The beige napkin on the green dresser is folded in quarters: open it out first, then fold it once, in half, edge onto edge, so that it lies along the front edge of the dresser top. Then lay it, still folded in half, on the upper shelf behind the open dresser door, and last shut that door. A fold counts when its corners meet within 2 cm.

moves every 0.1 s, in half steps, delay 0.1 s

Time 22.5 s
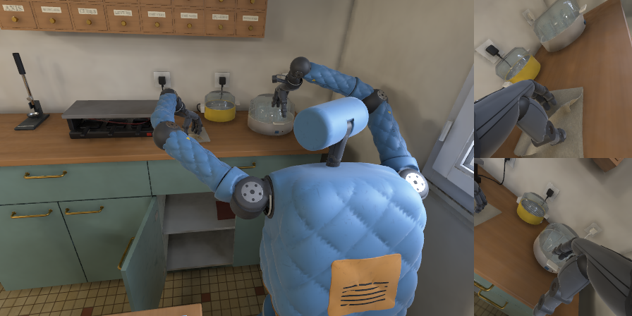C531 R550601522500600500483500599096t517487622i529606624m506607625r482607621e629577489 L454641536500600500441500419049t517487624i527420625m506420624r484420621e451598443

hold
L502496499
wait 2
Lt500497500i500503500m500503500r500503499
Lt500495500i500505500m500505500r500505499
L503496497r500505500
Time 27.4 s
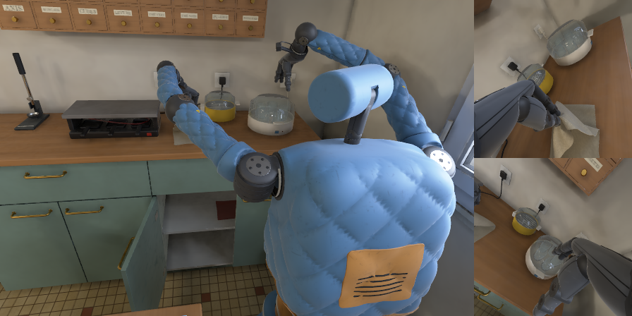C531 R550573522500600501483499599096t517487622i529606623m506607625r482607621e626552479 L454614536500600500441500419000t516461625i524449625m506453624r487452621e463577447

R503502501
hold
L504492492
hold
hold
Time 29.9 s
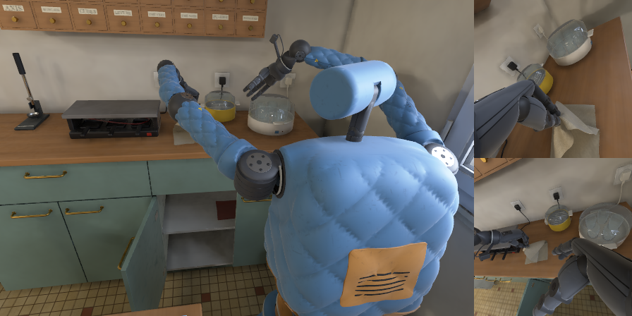C531 R514576502424556467495546588096t517487622i529606623m506607625r482607621e627558482 L454614536500600499441499419000t516461625i524449625m506453624r487452621e464576448

R467482454441518539500e501516510
R472482456435520535500e499520511
R474480458430520532500e499518509
R477480461426518532500e499522511
R482478464424518530500e501520510
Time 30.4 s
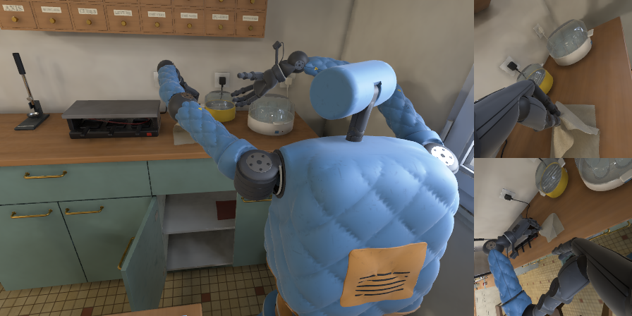C531 R503570490406505465486585551096t517487622i529606623m506607625r482607621e628561484 L454614536500600499441499419000t516461625i524449625m506453624r487452621e464576448

R487478466419516528500e499522511
R492480469414514525500
R496484474410514522500
R499484477408512520500
R500486481405510519500
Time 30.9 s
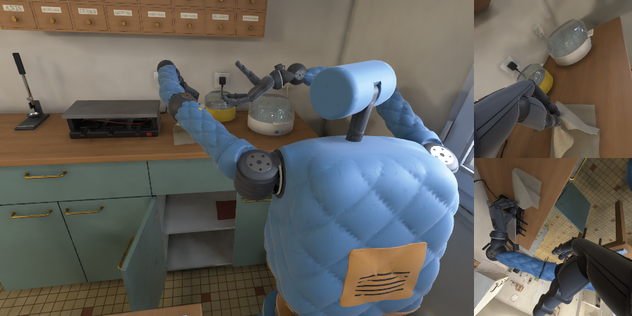C531 R499564483407463495465592480096t517487622i529606623m506607625r482607621e629565486 L454614536500600499441499419000t516461625i524449625m506453624r487452621e464576448

R503490484405508517500
R504492486402506516500
R502496487398504517500
R503500489397502518500e492540513
R505504494395500518500e495532510
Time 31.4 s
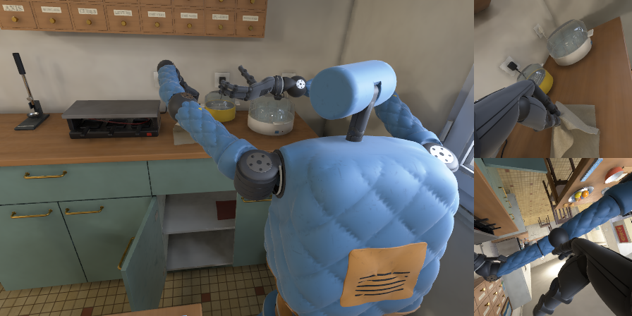C531 R499562481415465539449533420096t517487622i529606623m506607625r482607621e629570488 L454614536500600499441499419000t516461625i524449625m506453624r487452621e464576448

R506506498397498518500e492532509
R506510500397498518500e493540511
R509512503399498519500e492536509
R511518507401498518500e492532507
R513520508405500519500e494530506
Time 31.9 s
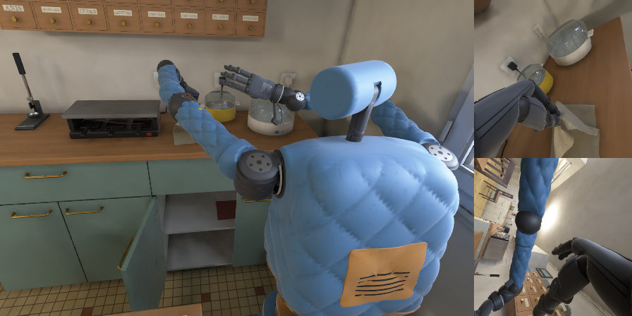C531 R500566482418502557452444432096t517487622i529606623m506607625r482607621e627577490 L454614536500600499441499419000t516461625i524449625m506453624r487452621e464576448

R516522510408502520500e495528506
R516524512411502524500e497526505
R516526512415504524500e495524504
R519530513421506523500e495526504
R521532514425508521500e497522503
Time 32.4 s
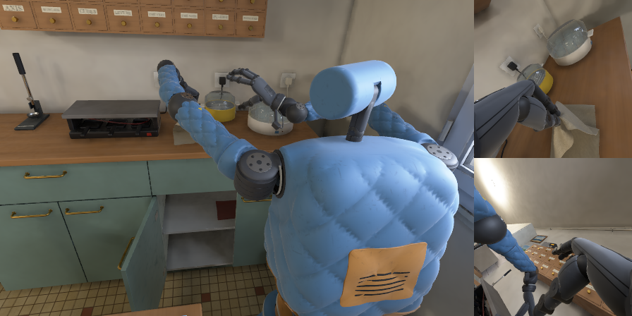C531 R504574485415529543469405503096t517487622i529606623m506607625r482607621e626583492 L454614536500600499441499419000t516461625i524449625m506453624r487452621e464576448

R524534516427510523500e494522502
R525534513434512523500e494522502
R524534511438512524500e496520501
R525534513444514522500e496518501
R526534511448516521500e496516501
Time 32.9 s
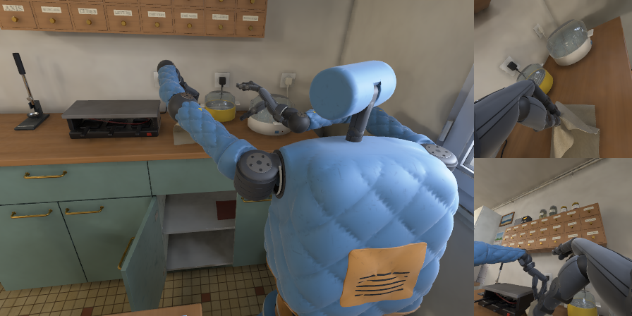C531 R509585489410534529492424565096t517487622i529606623m506607625r482607621e625589492 L454614536500600499441499419000t516461625i524449625m506453624r487452621e464576448

R528534510453516519500e498516501
R528530508457516518500e498514501
R529528506461516516500e498514501
R526528504467516515500e498514501
R525524505473514513500e500512500
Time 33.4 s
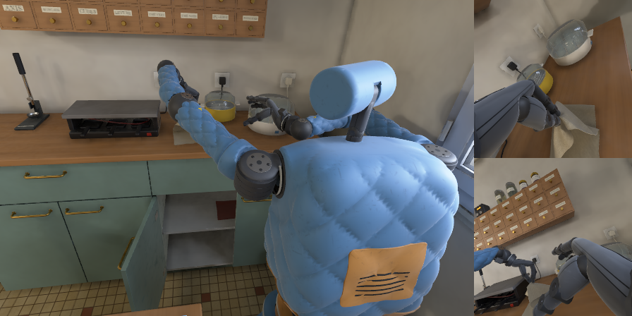C531 R516594492409530528514460590096t517487622i529606623m506607625r482607621e624593492 L454614536500600499441499419000t516461625i524449625m506453624r487452621e464577448

R524522503474514512500e500512500
R521520502478514511500e498510501
R519516500482512508500e498508501
R517512501485510507500e500508500
R515508500489508505500e503506501
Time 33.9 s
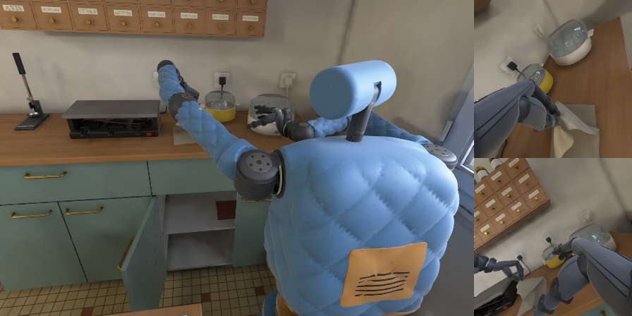C531 R522601494409527533529484594096t517487622i529606623m506607625r482607621e623596492 L454614536500600499441499419000t516461625i524449625m506453624r487452621e464577448

R512506498493504504500e502504499
R508504498495504504500e503504501
hold
hold
hold
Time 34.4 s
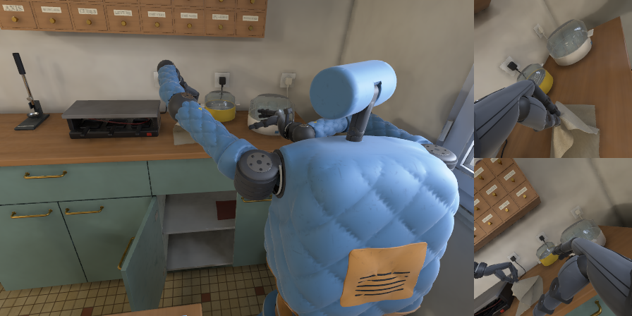C531 R524603494410525535534491593096t517487622i529606623m506607625r482607621e623596492 L454614536500600499441499419000t516461625i524449625m506453624r487452621e464576448

hold
hold
R505496496
R505494496
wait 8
Rt500502501i500498501m500497500r500497500 L506486494502494499500
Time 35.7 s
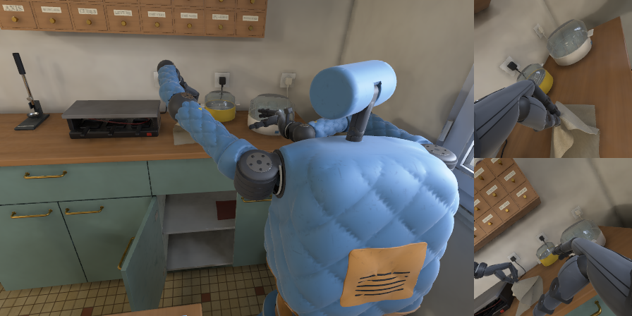C531 R524602494410526536534491593096t517487622i529606623m506607625r482607621e623596492 L454614536500600499441499419000t516461625i524449625m506453624r487452621e464576448

Rt500508502i499492501m500492500r501492500 L510476491502488499500
Rt500511501i499489501m500488500r501488500 L517458486503480501500
Rt500510501i499489500m500488500r501488500 L522446483502472499500
Rt500512500i499489500m500488500r501488500 L523438480502466499500
Rt500512500i499488500m500488500r501488500 L523436480504464499500
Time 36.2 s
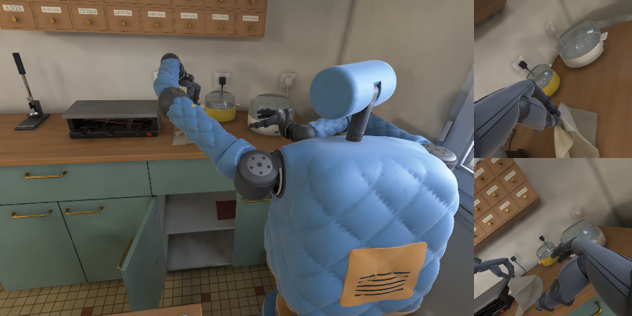C531 R524602494410526536534491593078t517499624i528593625m506594625r483594621e623596492 L457605533500600501457501410000t516461625i524449625m506453624r487452621e459570439

Rt500512500i499487500m500488500r501488500 L524432482504464499500
Rt500512500i499488500m500488500r501488500 L524432482502464499500
Rt500511500i499488500m500488500r501488500 L526434483502464499500
Rt500510500i500495500m500495500r500495500 L530434482504464501500e512462479
Rt500503500i500495500m500495500r500495500 L532434482504464501500
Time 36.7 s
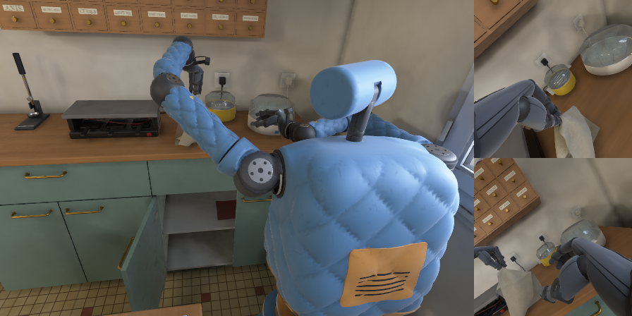C531 R524602494410526536534491593042t517516624i526575625m506576625r485575621e623596492 L463588529500600504490504401000t516461625i524449625m506453624r487452621e458558429

Rt500502500m500497500 L534434481504464501500
Rt500499500i500499500m500499500 L536434480504464501500
Rt500509498i500495499m500497499 L538434480503464501500
Rt500502500i500499500m500499500 L538436480503464501500e534466500
Rt500507499i500496499m500497499 L536436482504466501500e528478508
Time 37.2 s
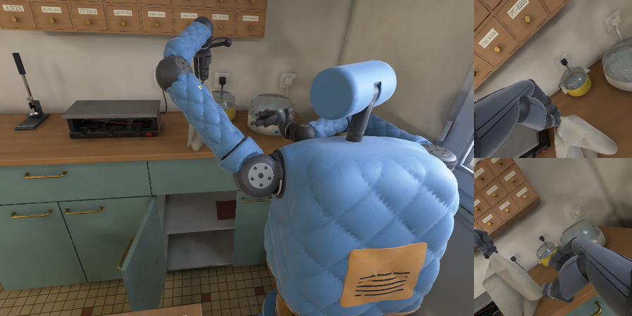C531 R524602494410526536534491593032t517522623i526570624m506572624r485572621e623596492 L472570525497600507524508403000t515461625i524449625m506453624r487452621e465545423

R501500497t500498501i500502501m500500501 L536438482504468501500e525484513
R499500498498502501500i500502500e497520499 L541438483507472502500e526486517
R497504499497504505500e493534498 L544442486508480504500e522490518
R496510501498506507500i500501500e488536495 L546446488508488504500e524490518
R494512502498506507500e487536493 L547450489508494504500e519498521
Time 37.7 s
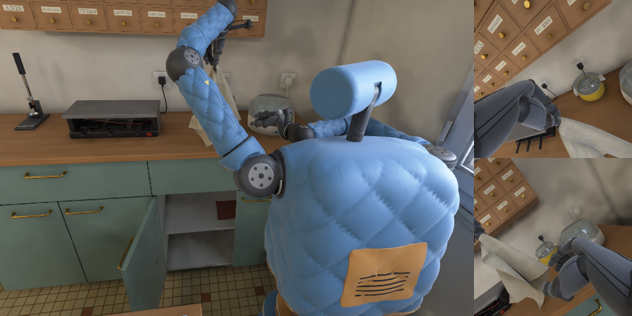C531 R524603494410524537536493593033t517522624i526572624m506572625r485572621e622600492 L482554521493599512547514413000t515461625i524449625m506453624r487452621e471540424

R494512500498506507500e487536493 L545454490508496506500e509514535
R494508500e489532493 L534466494508498504500e501528542
R497504499499504503500e494526495 L519478494505498503500e498530540
R499500498e497516497 L509488495e500520527
hold
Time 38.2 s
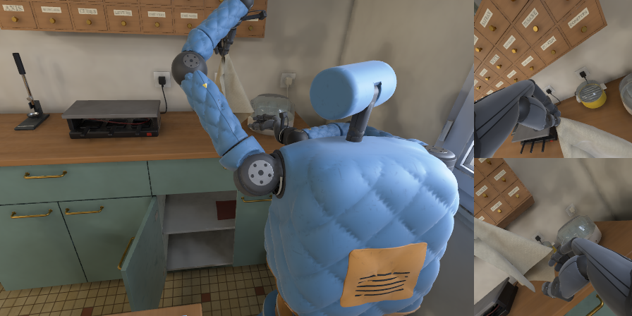C531 R522606495411521541541496591033t517522624i526572625m506572625r485572621e618608490 L490546520489598518549521415000t515461625i524449625m506453624r487452621e472544432

hold
hold
hold
hold
hold
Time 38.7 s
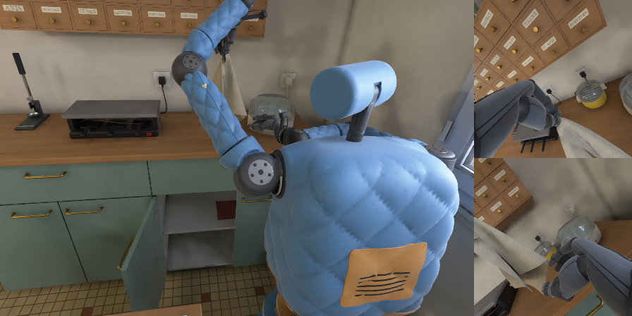C531 R522606495411521541541496591033t517522624i526572625m506572625r485572621e618609490 L490546520489598518549521415000t515461625i524449625m506453624r487452621e472545433

hold
hold
hold
hold
hold
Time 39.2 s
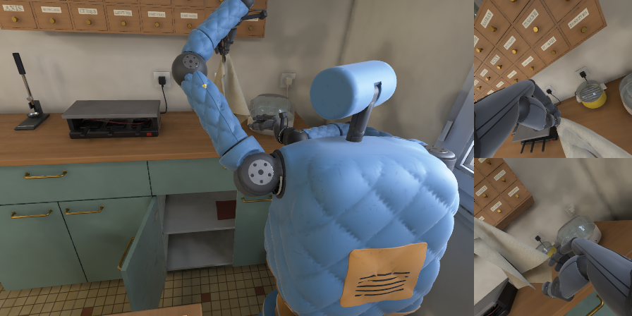C531 R522606495411521541541496591033t517522624i526572625m506572625r485572621e618609490 L490546520489598518549521415000t515461625i524449625m506453624r487452621e472545433

hold
hold
hold
hold
hold
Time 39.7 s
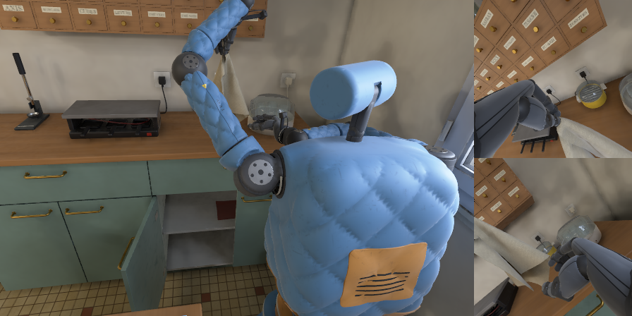C531 R522606495411521541541496591033t517522624i526572625m506572625r485572621e618609490 L490546520489598518549521415000t515461625i524449625m506453624r487452621e472545433

hold
hold
hold
hold
hold
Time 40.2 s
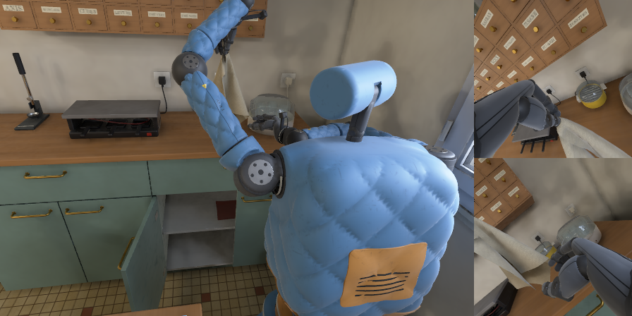C531 R522606495411521541541496591033t517522624i526572625m506572625r485572621e618609490 L490546520489598518549521415000t515461625i524449625m506453624r487452621e472545433

hold
hold
hold
hold
hold
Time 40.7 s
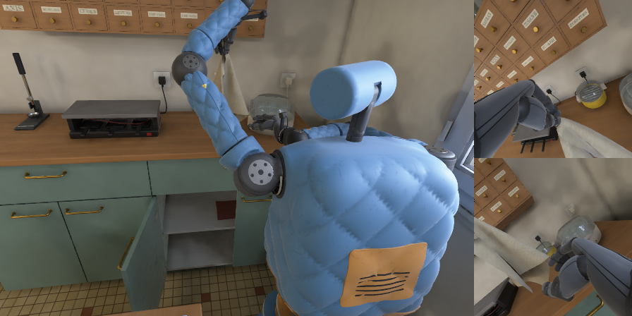C531 R522606495411521541541496591033t517522624i526572625m506572625r485572621e618609490 L490546520489598518549521415000t515461625i524449625m506453624r487452621e472545433

hold
hold
hold
hold
hold
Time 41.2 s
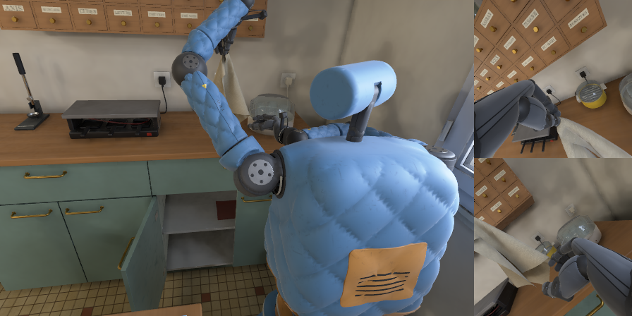C531 R522606495411521541541496591033t517522624i526572625m506572625r485572621e618609490 L490546520489598518549521415000t515461625i524449625m506453624r487452621e472545433

hold
hold
hold
hold
hold
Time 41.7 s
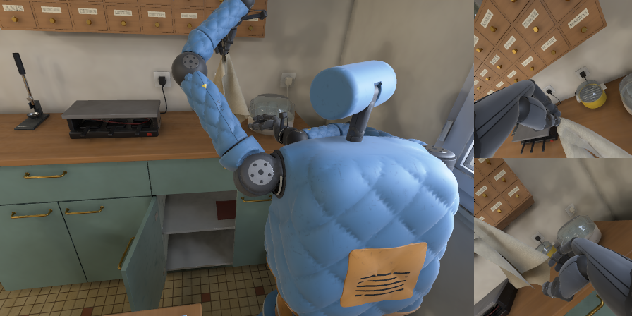C531 R522606495411521541541496591033t517522624i526572625m506572625r485572621e618609490 L490546520489598518549521415000t515461625i524449625m506453624r487452621e472545433

hold
hold
hold
hold
hold
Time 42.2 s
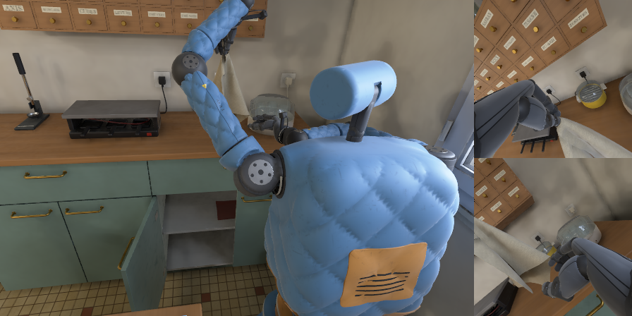C531 R522606495411521541541496591033t517522624i526572625m506572625r485572621e618609490 L490546520489598518549521415000t515461625i524449625m506453624r487452621e472545433

hold
hold
hold
hold
hold
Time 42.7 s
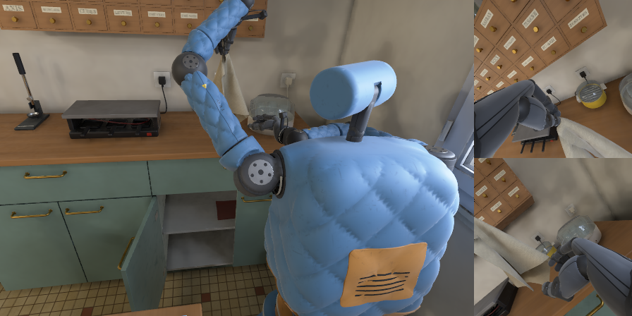C531 R522606495411521541541496591033t517522624i526572625m506572625r485572621e618609490 L490546520489598518549521415000t515461625i524449625m506453624r487452621e472545433

hold
hold
hold
hold
hold
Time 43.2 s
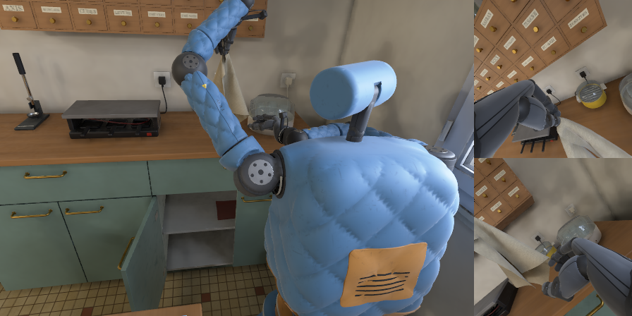C531 R522606495411521541541496591033t517522624i526572625m506572625r485572621e618609490 L490546520489598518549521415000t515461625i524449625m506453624r487452621e472545433

hold
R500498500
R489502505501502502500
R473508515499504503500
R455514524499508504500
R443520531499512504500e450534474
R439522532499512504500
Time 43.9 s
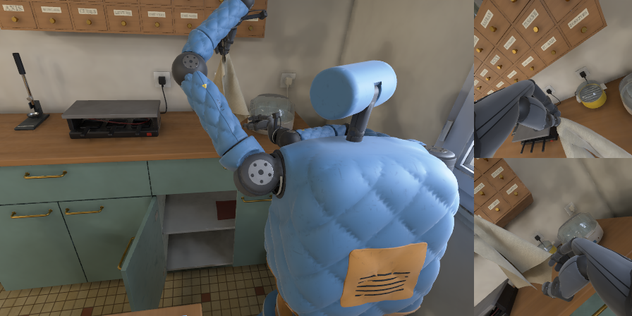C531 R516608498412520543544498590033t517522624i526572625m506572625r485572621e613611488 L490545520489598518549521415000t515461625i524449625m506453624r487452621e472545433

R441520531497510505500
R450514528499508504500
R458510526
R463506522501502502500
R466504519
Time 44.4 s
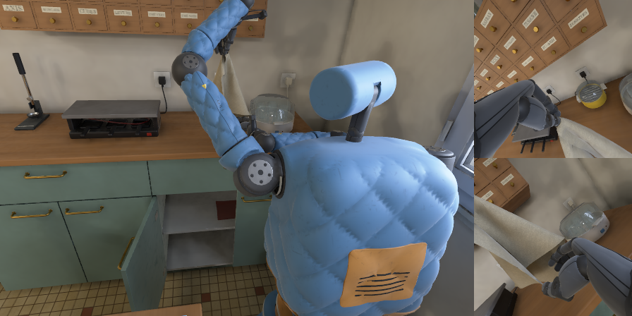C531 R500614507415518550551500586033t517522624i526572625m506572625r485572621e600616480 L490545519489598518549521415000t515461625i524449625m506453624r487452621e472545433

R473502515e479492488
R482500510
R493498504
hold
hold
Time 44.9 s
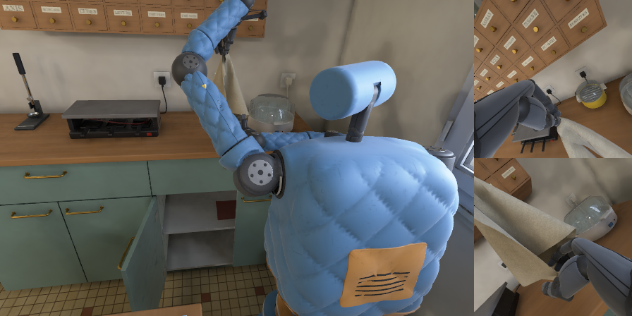C531 R493615511416517551551500586033t517522624i526572625m506572625r485572621e595615477 L490546520489598518549521415000t515461625i524449625m506453624r487452621e473545433

hold
hold
hold
hold
hold
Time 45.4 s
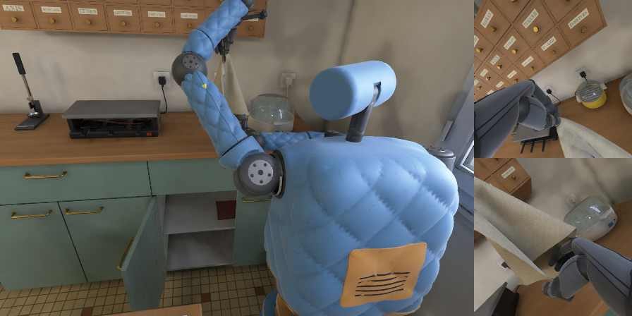C531 R493615511416517551551500586033t517522624i526572625m506572625r485572621e595615477 L490546520489598518549521415000t515461625i524449625m506453624r487452621e473545433

hold
hold
hold
hold
hold
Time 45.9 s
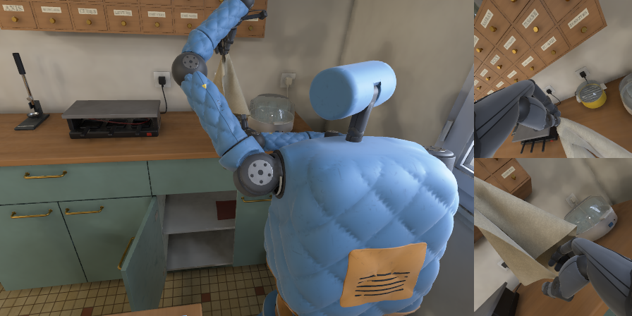C531 R493615511416517551552500586033t517522624i526572625m506572625r485572621e595615477 L490546520489598518549521415000t515461625i524449625m506453624r487452621e473545433

hold
hold
hold
hold
hold
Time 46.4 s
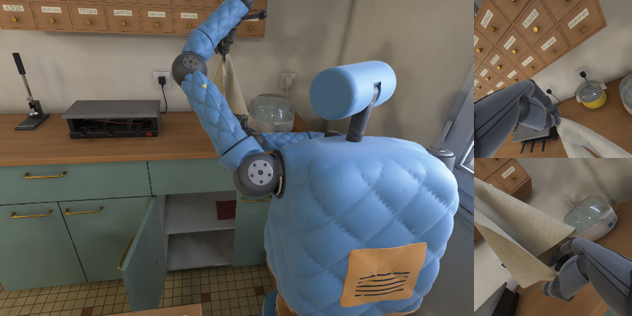C531 R493615511416517551552500586033t517522624i526572625m506572625r485572621e595615477 L490546520489598518549521415000t515461625i524449625m506453624r487452621e472545433

hold
hold
hold
hold
hold
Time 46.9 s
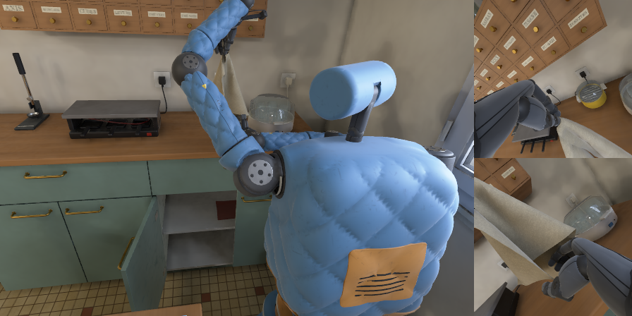C531 R493615511416517551552500586033t517522624i526572625m506572625r485572621e595615477 L490546520489598518549521415000t515461625i524449625m506453624r487452621e472545433

hold
hold
hold
hold
hold
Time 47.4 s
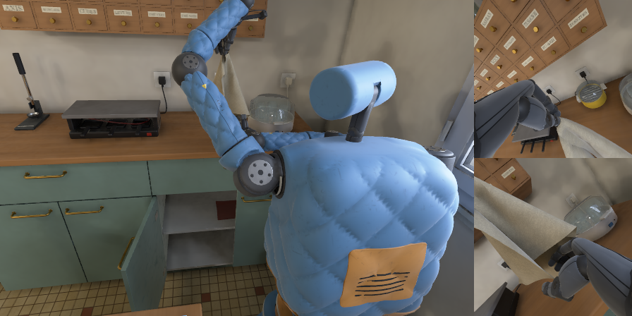C531 R493615511416517551552500586033t517522624i526572625m506572625r485572621e595615477 L490546520489598518549521415000t515461625i524449625m506453624r487452621e472545433

hold
hold
hold
hold
hold
